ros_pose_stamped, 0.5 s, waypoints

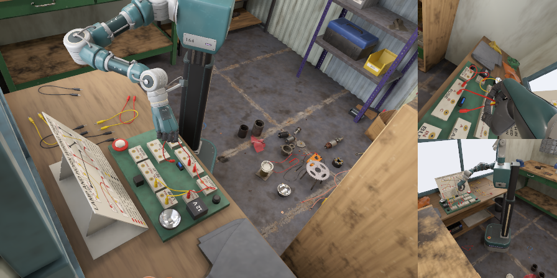R 495 11 952, 0 0 -100, 76 65 0, 0, tips 17 42 107, 20 51 108, 6 45 63, -10 43 56, -22 42 51. Base. Camera 1211 182 1791, -67 -3 -74, -19 97 14
pose: {position: {x: 0.4948, y: 0.0112, z: 0.9515}, orientation: {x: -0.420, y: -0.908, z: -0.001, w: 0.003}}
gripper: {position: 0.0000}
thumb: {thumb_x: 0.0170, thumb_y: 0.0417, thumb_z: 0.1070}
index: {index_x: 0.0202, index_y: 0.0507, index_z: 0.1081}
middle: {middle_x: 0.0062, middle_y: 0.0448, middle_z: 0.0628}
ring: {ring_x: -0.0104, ring_y: 0.0430, ring_z: 0.0557}
little: {little_x: -0.0219, little_y: 0.0418, little_z: 0.0506}
base: {forward: 0.0000, left: 0.0000, turn_left: 0.000}

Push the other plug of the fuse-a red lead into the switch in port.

pose: {position: {x: 0.4884, y: 0.0028, z: 0.9580}, orientation: {x: -0.442, y: -0.897, z: -0.001, w: 0.003}}
thumb: {thumb_x: 0.0189, thumb_y: 0.0527, thumb_z: 0.1000}
index: {index_x: 0.0210, index_y: 0.0400, index_z: 0.1007}
middle: {middle_x: 0.0062, middle_y: 0.0445, middle_z: 0.0630}
ring: {ring_x: -0.0106, ring_y: 0.0434, ring_z: 0.0555}
little: {little_x: -0.0213, little_y: 0.0415, little_z: 0.0509}
